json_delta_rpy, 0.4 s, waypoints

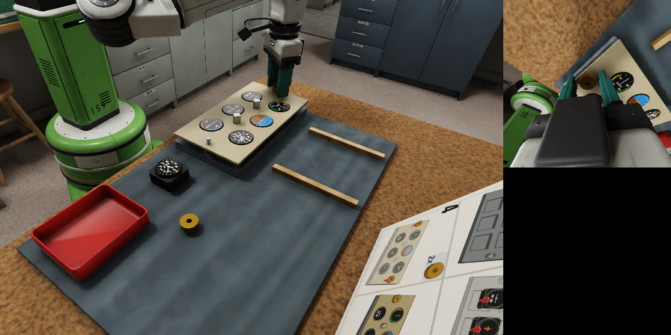R 749 -16 64, -2 1 -100, 78 -62 -2, 44. Camera 1037 -670 421, -35 66 -66, 87 50 4

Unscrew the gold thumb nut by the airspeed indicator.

{"arm": {"position": {"x": -0.3, "y": -1.1, "z": -0.4}, "rotation": {"roll": 0.0, "pitch": 0.0, "yaw": 0.1}, "grip": 0.39}}
